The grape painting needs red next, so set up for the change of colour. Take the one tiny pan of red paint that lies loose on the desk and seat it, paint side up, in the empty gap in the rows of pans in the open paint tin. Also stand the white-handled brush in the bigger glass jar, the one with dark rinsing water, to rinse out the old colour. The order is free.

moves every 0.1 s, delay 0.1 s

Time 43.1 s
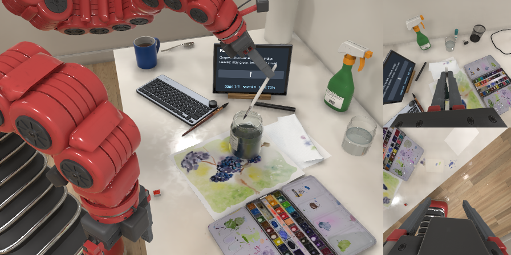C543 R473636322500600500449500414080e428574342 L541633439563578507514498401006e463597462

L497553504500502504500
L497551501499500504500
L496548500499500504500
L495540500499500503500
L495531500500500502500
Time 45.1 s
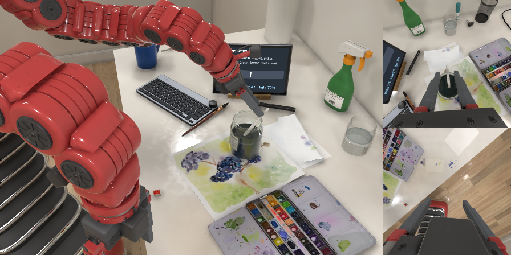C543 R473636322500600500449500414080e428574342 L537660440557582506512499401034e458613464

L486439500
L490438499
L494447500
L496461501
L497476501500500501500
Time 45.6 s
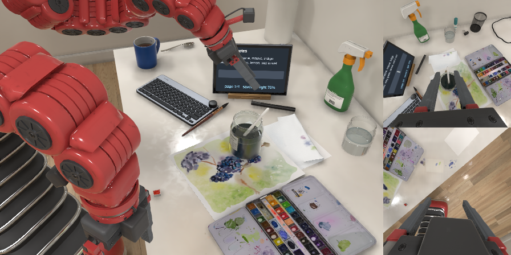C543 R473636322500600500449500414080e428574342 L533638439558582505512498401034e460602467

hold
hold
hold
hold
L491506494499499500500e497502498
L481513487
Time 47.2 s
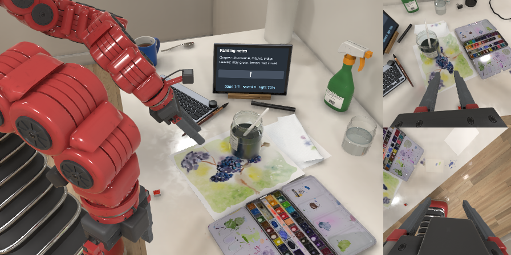C543 R473636322500600500449500414080e428574342 L497664415555583508520496402034e444615455

L445549470502497502500
L449546474502497501500
L459536478502498501500
L469526484
L482515492501499501500
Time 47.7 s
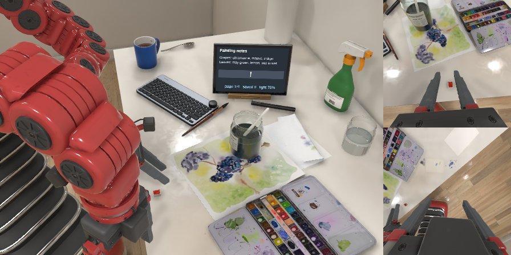C543 R473636322500600500449500414080e428574342 L476684402553584512524499403034e432627442

L491506496
hold
hold
hold
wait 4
L500507501
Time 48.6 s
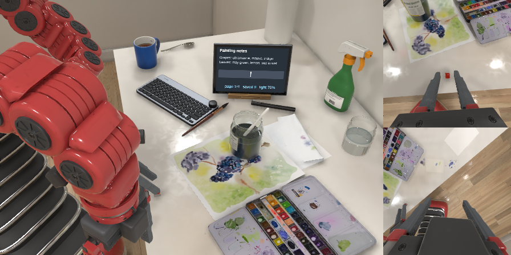C543 R473636322500600500449500414080e428574342 L472688400553584514525500403034e429629439

L501514501
L501519501
L500518501
L499513500
L498509500
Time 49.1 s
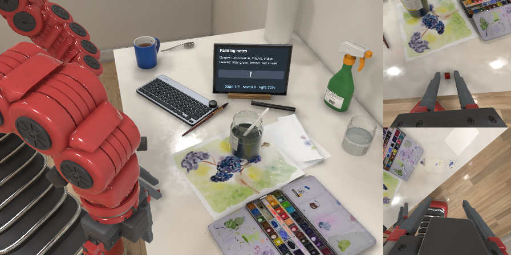C543 R473636322500600500449500414080e428574342 L472694400552584514525501403034e428631439

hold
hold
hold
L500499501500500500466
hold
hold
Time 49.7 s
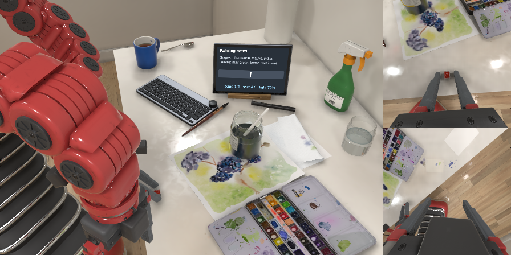C543 R473636322500600500449500414080e428574342 L472696400553584514525500403034e428632439

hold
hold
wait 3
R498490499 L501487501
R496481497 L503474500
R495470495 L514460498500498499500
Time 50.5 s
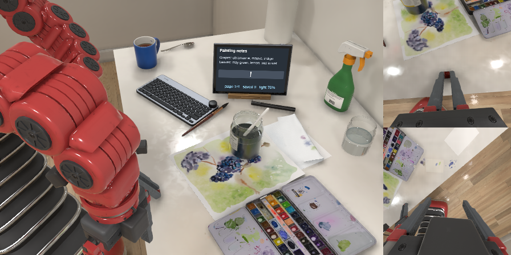C543 R473636322500600500449500414080e428574341 L472695400552584514525500403014e428632439

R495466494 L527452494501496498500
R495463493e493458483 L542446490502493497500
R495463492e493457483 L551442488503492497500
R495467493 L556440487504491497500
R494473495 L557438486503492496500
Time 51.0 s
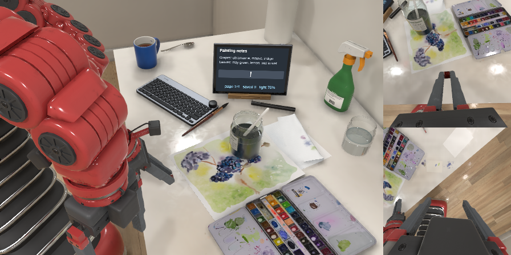C543 R471623319500600500449500414080e426561337 L484677398553583518530502405015e436622433

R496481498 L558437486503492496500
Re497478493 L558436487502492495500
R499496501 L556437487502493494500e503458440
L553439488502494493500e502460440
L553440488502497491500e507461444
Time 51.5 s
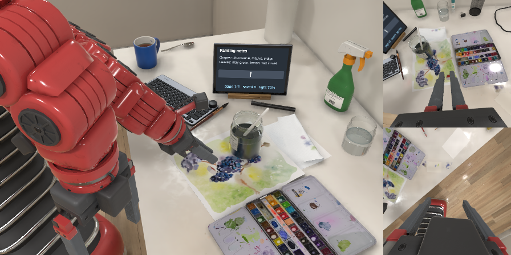C543 R470617317500600500449500414080e424552334 L508653393553580529542504410005e442603412

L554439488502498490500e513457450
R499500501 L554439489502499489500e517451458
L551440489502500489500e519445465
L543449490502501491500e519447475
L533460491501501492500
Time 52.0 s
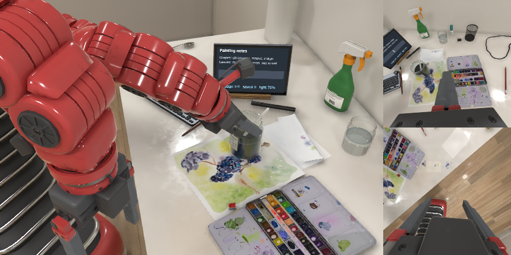C543 R470616317500600500449500414080e423552334 L530630388559573534548502412000e448584392

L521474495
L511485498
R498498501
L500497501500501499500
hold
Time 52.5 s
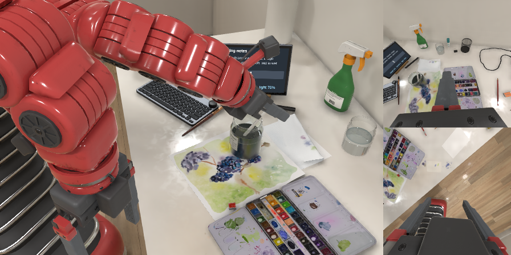C543 R470616317500600500449500414080e423552334 L539620386564569535547500412000e452573388

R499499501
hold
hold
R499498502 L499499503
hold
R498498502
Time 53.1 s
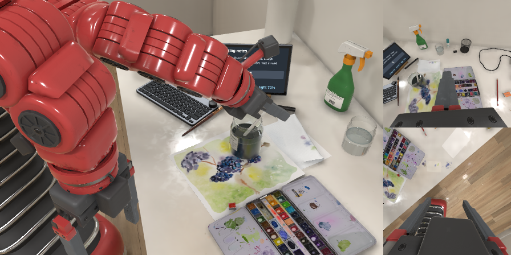C543 R470616317500600500449500414080e423551334 L539619386565568534547500412000e452574388

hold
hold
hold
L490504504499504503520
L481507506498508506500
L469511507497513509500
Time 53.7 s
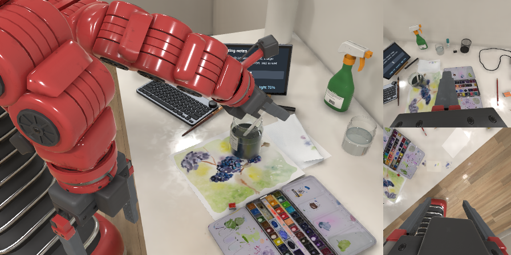C543 R470616317500600500449500414080e423552334 L539620386565569534546500411000e451574389

L464508508496516510500
L465508509497516510500e488517543
L472503506497515508500e503519549
L474505505498513508500e519522551
L475509505498512508500e525519550
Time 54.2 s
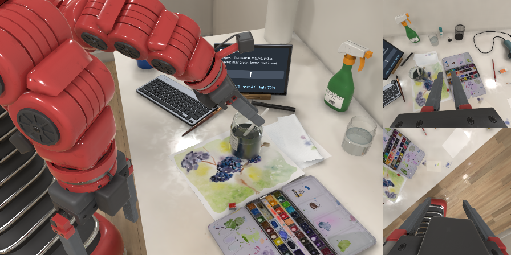C543 R470616318500600500449500414080e424552334 L526623389561577517528500404020e445581404

R500499501 L475511507499511509500e525515544
L479510507499509508500e519510533
L486505505499506506500e513506518
hold
R499499501
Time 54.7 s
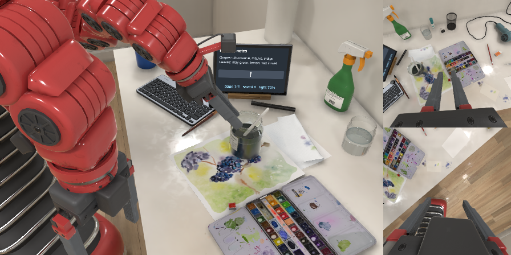C543 R470616317500600500449500414080e423552334 L517626390556583507512501401020e452588422

L499500501
hold
hold
R498500501 L499501502
R498504501e501503499 L499504502e500506499
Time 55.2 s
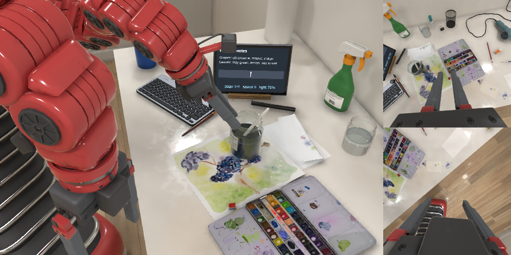C543 R470616318500600500449500414080e423552334 L517627390554584507512500401020e453588422

R499510501e501509499 L499510501e499511499
R499516501e502515499 L499516501e499518499
R499521501e502521500 L499522501e500523498
R499527501e502525500 L499527501e499527500
R499528501e502526500 L499527501e499527499
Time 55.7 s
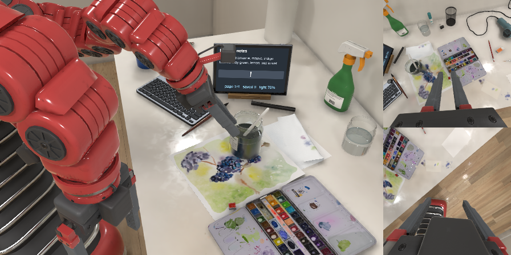C543 R470622318500600500449500414080e423556334 L517633390554584507512500401020e453593423

R499528501e502527499 L499527502e499527499
R499527501e502527500 L499527501e499528499
R499527501e502527500 L499527501e500528498
R499523501e502523499 L500524500e499526497
R499522501e502522499 L500522501e500524497
